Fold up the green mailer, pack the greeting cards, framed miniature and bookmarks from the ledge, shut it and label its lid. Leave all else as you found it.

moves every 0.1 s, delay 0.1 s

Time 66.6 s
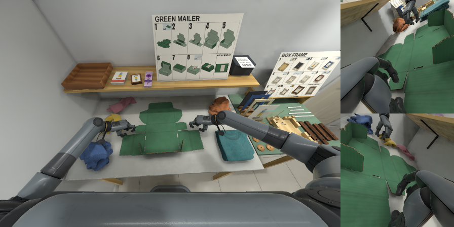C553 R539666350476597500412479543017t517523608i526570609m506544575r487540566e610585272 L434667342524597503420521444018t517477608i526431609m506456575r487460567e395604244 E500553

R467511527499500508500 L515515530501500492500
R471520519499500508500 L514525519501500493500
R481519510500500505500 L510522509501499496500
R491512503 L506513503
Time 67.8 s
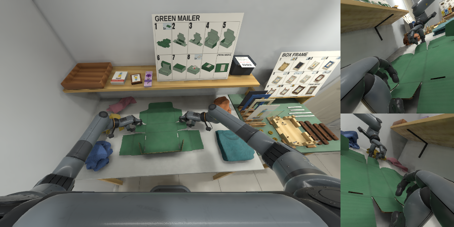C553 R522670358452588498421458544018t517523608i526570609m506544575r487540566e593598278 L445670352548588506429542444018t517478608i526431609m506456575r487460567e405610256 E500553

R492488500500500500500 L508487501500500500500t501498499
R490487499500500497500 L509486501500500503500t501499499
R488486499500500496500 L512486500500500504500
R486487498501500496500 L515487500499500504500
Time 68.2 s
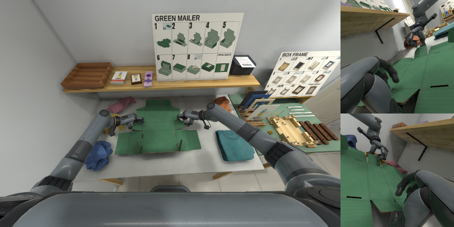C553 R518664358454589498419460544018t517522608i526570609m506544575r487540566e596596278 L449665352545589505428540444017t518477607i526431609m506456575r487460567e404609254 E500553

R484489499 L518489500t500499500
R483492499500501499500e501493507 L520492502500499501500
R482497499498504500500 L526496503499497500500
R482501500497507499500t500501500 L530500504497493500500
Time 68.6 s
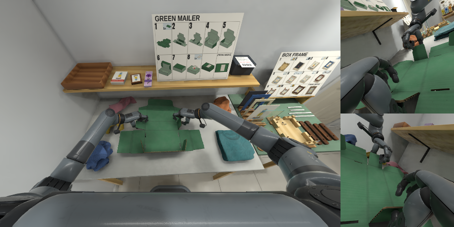C553 R511661358457590499420462546018t518523607i526570609m506544575r487540566e597593281 L457662353543590505428538442017t518477607i526431609m506456575r487460567e405610253 E500553

R481505499496509498500 L533504504496491501500
R482508500496510498500 L533508504496490502500
R485513501496511497500t500501500 L532513504496489503500
R487516501496511495500e491500507 L528517504496488504500t499500500
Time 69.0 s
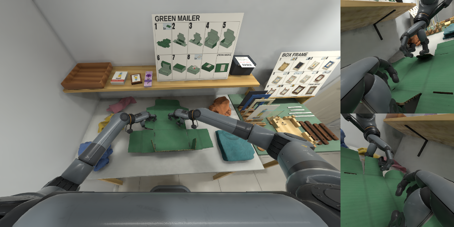C553 R504665358460591499426468559017t518523607i526570609m506544575r487540566e595590286 L471665355540591505436532430017t518477607i526431609m506456575r487460567e410613253 E500553

R488516501497511495500e487517494 L521518504496488505500
R489516501497510496500 L513517502496490504500
R495511501499507497500t500499500 L507510500498493503500t501500500
L502504500m500501499
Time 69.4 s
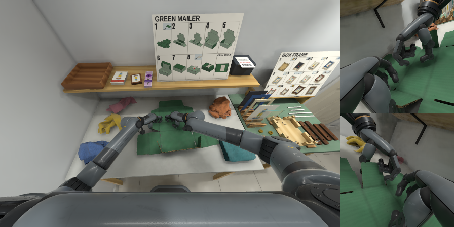C553 R500671358465594499432475570017t518523607i526570609m506544575r487540566e589598282 L477672356535594505445525420018t516477608i526431609m506455576r487460567e418617253 E500553

R501501500500501500500 L501501500
Lt503499499
hold
hold
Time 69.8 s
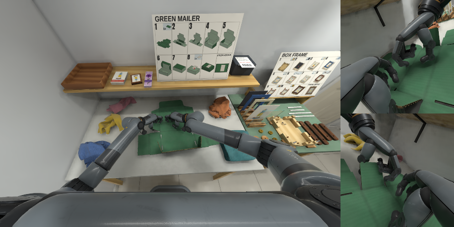C553 R500671358465594500433475570018t517523607i526570609m506544575r487540566e589598281 L478672356534594505445525420018t516478608i526431609m506456576r487460567e419617252 E500553

R500500500 L499500500
Lt503499499m500502498
hold
hold
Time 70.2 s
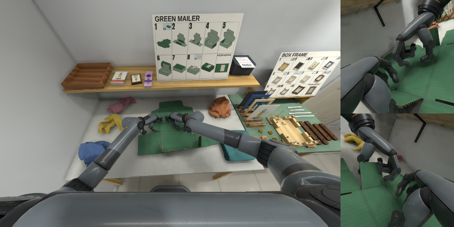C553 R500671358465594500433475570018t517523607i526570609m506544575r487540566e589599282 L477672356534594505445525420018t517478608i526431609m506456575r487460567e418617252 E500553

hold
hold
R501499498500501499500
R510497492499505494500t500494500i501506499 Lt502498499
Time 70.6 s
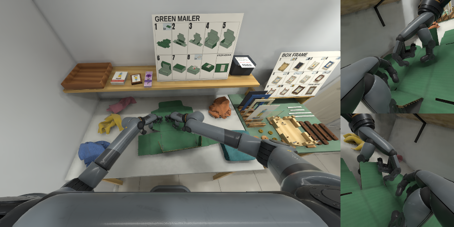C553 R500671358466594500433476570018t517523607i526570609m506544575r487540566e589599281 L477672356534594506445525420018t517478608i526431609m506456575r487460567e418617252 E500553

R520493485499509488500t500497500i500503499
R527491483499512485500t500493501i501507500
R529490484499513485500t500497500i500502500 Lm500501498
R528492485499513486500t500493505i501507505
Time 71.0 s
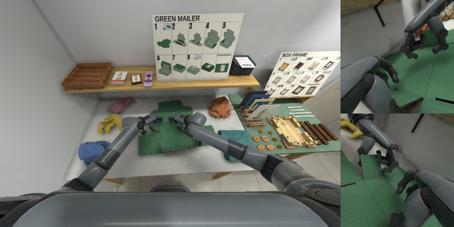C553 R511668352484599502442489581027t517516608i527576609m506544575r487540566e592606267 L477672356534594506445525420018t517477608i526431609m506456575r487460567e418617253 E500553

R526495486499514487500t500496504i500502502
R523504485499516490500t500493507i501506507
R520512486499516495500t500492510i501510512 L500499499500500500500
R512516491499510498500t500486511i501512512 L497496497502504498500
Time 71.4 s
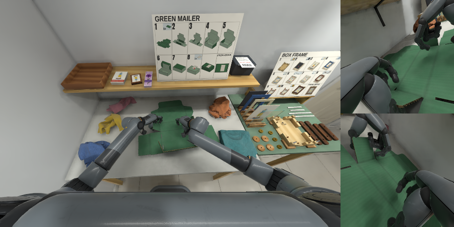C553 R521669345498600502461497592039t517508617i527585619m506544575r487540566e593610256 L477672356534594505445525421018t517477608i526431609m506456575r487460567e418617252 E500553

R504515497500504499500t500484507i502516506 L493494496505508496500
R499514500 L491494496507510495500
R499514500t500494500 L493493497506510495500
R500512499t500497499 L503486500504507497500m500500501
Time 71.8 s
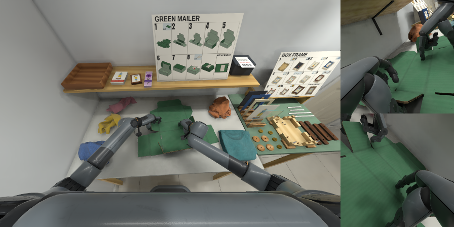C553 R522674345499600502464498593063t516492623i529601625m506544575r487540566e591611255 L475669354541591508436535431017t519477607i526431609m506457573r487460567e412614253 E500553

Rt501498499 L515482503502504499500
L525485505500500500500t500499500m500499501
R503508497 L529491506498497500500m500499501
L529498506497494500500
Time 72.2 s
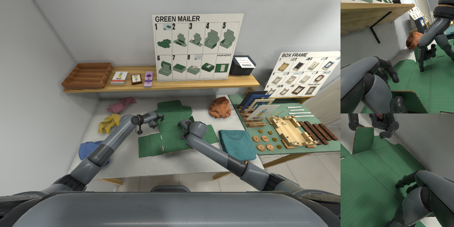C553 R522674345499600502464498593063t516492623i529601625m506544575r487540566e590611256 L483663356542590508436536432017t518477607i526431609m506456575r487460567e414615256 E500553

L527503506496492501500t499499500
L524510505496490503500
L521515505496489504500
Rt502497499 L517518504495489504500t500500501
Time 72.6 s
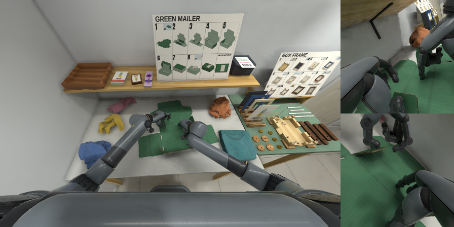C553 R522674345499600502464498593063t516493623i529601625m506544575r487540566e590611256 L494667358538592508445530422016t517476607i526431609m506456575r487460567e426619256 E500553

Rt501495498 L513518504495490504500e526507498
Rt501493498 L507512502497493503500e514504498
Rt501491497 Lt500501500
Rt501491497 L500501500
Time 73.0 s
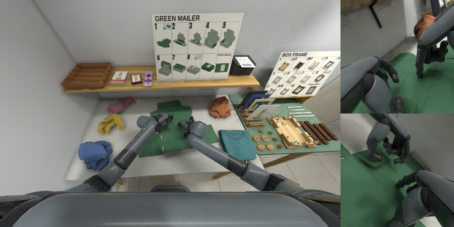C553 R522674345499600502464498593065t517491623i529601625m506544575r487540566e590611256 L497671359534594507452524416017t517476608i526431609m506456575r487460567e432620255 E500553

Ri500499501
hold
R501507498t500496498
L499501501t500501500
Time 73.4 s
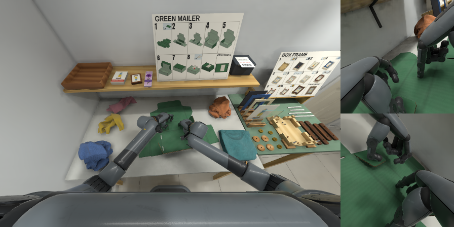C553 R522674345499600502464497593069t517486621i529601625m506544575r487540566e590611255 L497671359534594508452524416017t517477608i526431609m506456575r487460567e432620255 E500553

Rt500505502i500497501
Rt500512504i500493502m500500498r500500498 L500501501
Rt500516505i499489502m500500497r500500497
Rt500516504m500500497
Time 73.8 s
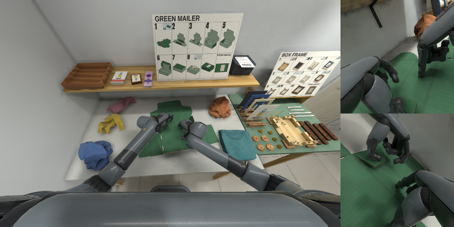C553 R522674345499600502464497593068t516488622i528600626m506544573r487540565e590612255 L497671359534594508452524416018t517477607i526431609m506456575r487460567e432620256 E500553

Rm500500497r500500497 L500501501
Rm500500497r500500497 L495491497501502501500
Rt501514504i499491502m500500497 L485474491502505504500
Rt501512503i500493501m500500497r500500497 L476464487502508506500
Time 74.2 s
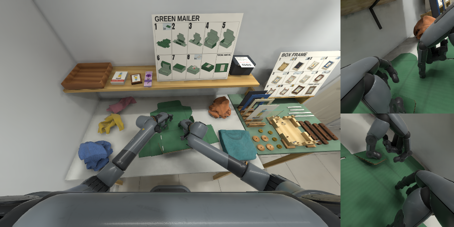C553 R522674345499600502464497593064t516490623i528597626m506544569r487540561e590612255 L494666357532594508448525418018t517477608i526431609m506456575r487460567e428620254 E500553

Rt501510503i500496501m500500497 L469464485501510507500
Ri500496501m500500497r500501498 L462473486501512508500
Rt501512503i500493501r500501498 L455485487500514507500
R495508499500501500500t501511503i500494501m500501498 L451493487499514506500e459479496
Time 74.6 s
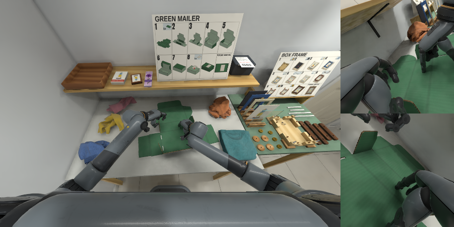C553 R522674345499600502464497593063t516490623i528597626m506544566r487541558e590612256 L477655351522597506433520428018t517477608i526431609m506456575r487460567e411614252 E500553

R483508497500504500500t501512503i500493501m500501498r500501498 L450497486499512505500
R472508493499506500500t502511503i500495501e477512499 L451500484500511504500
R467508492499506500500t504509502i500497500r500501499 L450503482500509504500
R467509492499507500500t505507502 L451507481500507503500
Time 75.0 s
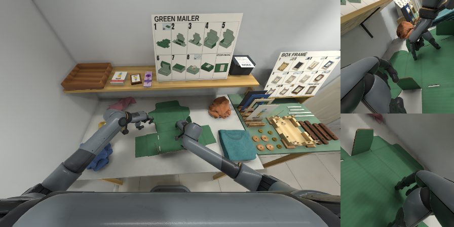C553 R513674344499600502471497596061t512493623i528596626m506545564r486542557e582615256 L456654343516599504421515440018t517477608i526431609m506456575r487460567e396605246 E500553

R468509493499507500500t505506502i500497501 L453511480499505502500
R475510494500505500500t505505502i500499501m500500501r500500501 L456517480499504502500
R487510496500503500500t505503501i501500500m500499502r500499502 L460524480
Rm500499503r500499503 L467533482500502501500
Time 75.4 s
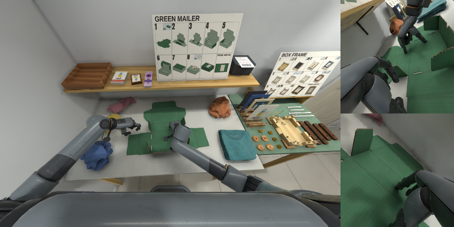C553 R504674343499600502478498598060t511493623i528595627m506545565r487542557e574618256 L438661334514599503418513445018t517477608i526431609m506456575r487460567e390599238 E500553

Rt506506502i500497500m500499503r500499503 L475541484
Rm500500501r500500501 L484535490
Rt506505502i500501500 L493518495
Rt506504502i500503499
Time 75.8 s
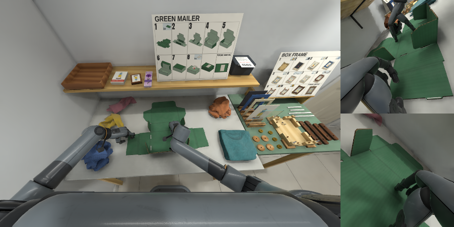C553 R504674343499600503478497598060t511492623i528594627m506544567r487542560e574618255 L430674329514599503417513446018t517477608i526431609m506456575r487460567e391600234 E500553

Rt506503502m500500501r500500501
Rt506502501i500503499m500500502r500499502
Rt506505502i500500499
Rt506508502i500497500m500500499r500500499
Rt506506502i500499500 L499501502
Rt506505502i500501500
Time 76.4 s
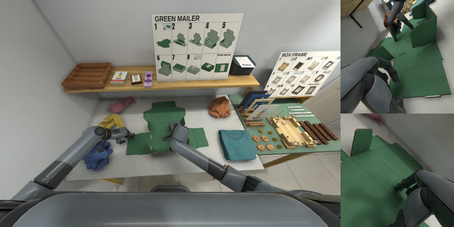C553 R504674343499600503478497598060t511492623i528593627m506544568r487541560e573618255 L430674329513599503417513446018t517477608i526431609m506456575r487460567e391600235 E500553

Rt506504502i500503499 L500501502
Rt506503501i500503499m500500501r500500501
Rt506504502i500501500m500500502r500500502
Rt506508502i500497500r500500501 L500501500499499500500
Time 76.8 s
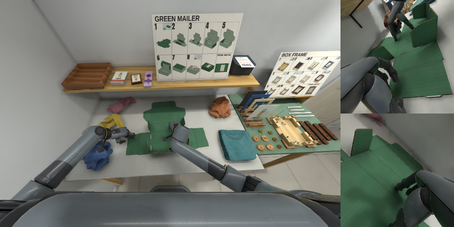C553 R503674343499600503478497598060t511492623i528594627m506544567r487541560e573618255 L430674329513599503417513446018t517477608i526431609m506456575r487460567e391600235 E500553

Rm500500499r500501498 L502506494499497501500
Rt506506502i500499500m500500497 L505510488500494502500
Rt506504502i501500500m500500498r500500499 L505511491
Rt506503502i500501500m500500501r500499501 L503510497
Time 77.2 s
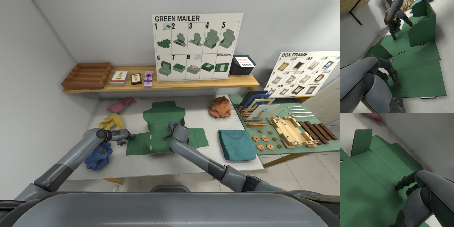C553 R504674343499600502478498598061t511493623i528596626m506544566r487542559e573618256 L431676326511599503420511441018t517477608i526431609m506456575r487460567e392601231 E500553

Ri500501500m500500503r500499502 L506506502
Rt505501501i500502500m500500503r500499503 L509503503500500499500
Rm500500503 L508502502500500492500
Rt506500501r500500503 L506501502501500485500t501498500
